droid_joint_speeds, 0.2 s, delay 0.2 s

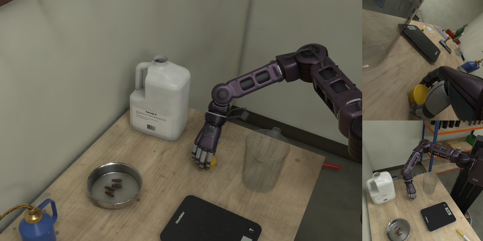R joints 72 101 -96 95 131 -51 -77, 329 -442 18, 0 0 -100, 64 76 0, 41, tips 13 12 104, 18 65 105, 3 66 105, -10 61 102, -23 62 92. Torso joints 686. Camera 730 388 934, -26 -72 -64, -95 30 6

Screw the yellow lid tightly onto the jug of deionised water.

[0.05, 0.12, 0.27, 0.11, -0.14, -0.25, 0.24, 0.69, 0.002, 0.007, -0.001, -0.002, -0.007, 0.001, 0.002, -0.007, -0.003, 0.000, -0.008, -0.002, 0.000, -0.005, 0.000, 0.000]
